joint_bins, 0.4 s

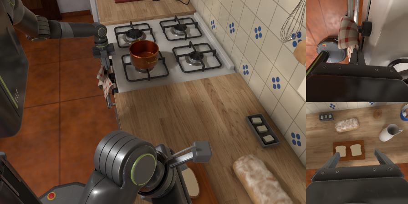R joints 21 67 130 63 -96 41, 477 -375 1276, 53 0 -85, 0 -100 0, 110. L joints 2 43 59 59 -70 64, 374 550 856, 7 -18 -98, 100 -1 7, 2. Torso joints 926. Camera 361 -558 1766, 15 65 -74, 97 -23 0

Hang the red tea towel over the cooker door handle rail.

128 128 128 128 128 128 255 108 120 122 169 195 83 10 128
